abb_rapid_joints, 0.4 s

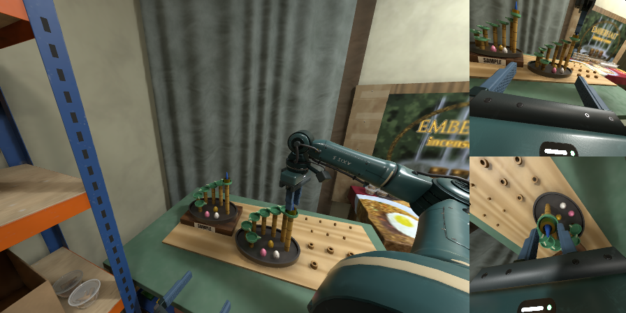R joints 58 94 -41 108 -83 106 12, 335 -479 220, 0 0 -100, -7 100 0, 35. L joints 28 22 -73 112 156 7 57, 344 -157 111, 33 -94 7, -94 -34 0, 110. Torso joints 354. Base. Head -38 18. Camera 103 -57 526, 75 -58 -31, -61 -79 0
T_ROB_R: MoveAbsJ [58.3,93.7,-41.3,107.9,-82.8,105.5,12.2], vmax, fine, tool0;
T_ROB_R: g_MoveTo 35.1;
T_ROB_L: MoveAbsJ [28.2,22.1,-73.2,111.9,155.8,7.3,57.3], vmax, fine, tool0;
T_ROB_L: g_MoveTo 110.0;
Set_torso [353.8];
Set_base [0.0,0.0,0.0];
Set_head [-37.9,17.9];

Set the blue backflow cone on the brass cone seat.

T_ROB_R: MoveAbsJ [60.8,91.3,-37.5,106.3,-82.6,112.0,12.9], vmax, fine, tool0;
T_ROB_R: g_MoveTo 53.1;
